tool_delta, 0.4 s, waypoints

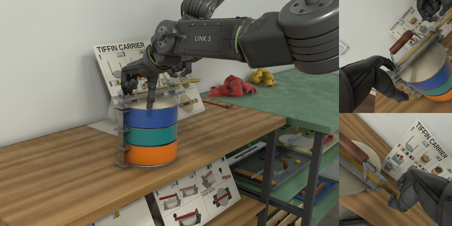R 38 216 1035, 21 96 -19, -72 28 63, 6, tips 15 26 90, 15 53 92, 5 36 62, -8 34 55, -18 32 50. L -65 228 855, -16 97 16, 66 23 -72, 70, tips 12 2 105, 20 -81 105, 6 -80 105, -8 -34 56, -18 -33 50. Base. Camera 414, 1 29 96, 100 -3 0

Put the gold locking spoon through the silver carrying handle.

R405500506469499500501t500500500i500500501m500500500l500500500 L501500500500500500499t500499500i500501500m500500500l500500500 B500500500
